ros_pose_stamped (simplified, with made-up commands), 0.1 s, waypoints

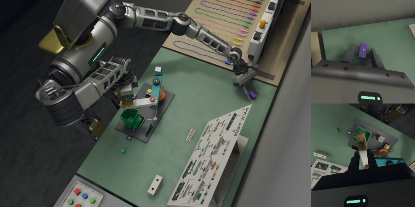R 264 -48 222, 1 0 -100, -59 80 -1, 23. L 691 324 20, 64 -30 -71, -43 -90 0, 45. Base. Camera 739 -546 1231, -31 43 -85, 88 48 -7
right_pose: {position: {x: 0.2641, y: -0.0478, z: 0.2216}, orientation: {x: -0.313, y: 0.950, z: -0.001, w: 0.004}}
right_gripper: {position: 0.0229}
left_pose: {position: {x: 0.6906, y: 0.3238, z: 0.0203}, orientation: {x: 0.902, y: -0.202, z: 0.372, w: 0.083}}
left_gripper: {position: 0.0449}
base: {forward: 0.0000, left: 0.0000, turn_left: 0.000}

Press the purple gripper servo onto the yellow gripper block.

right_pose: {position: {x: 0.2641, y: -0.0479, z: 0.2208}, orientation: {x: -0.308, y: 0.951, z: 0.001, w: 0.003}}
left_pose: {position: {x: 0.6908, y: 0.3240, z: 0.0207}, orientation: {x: 0.902, y: -0.202, z: 0.372, w: 0.083}}
left_gripper: {position: 0.0003}
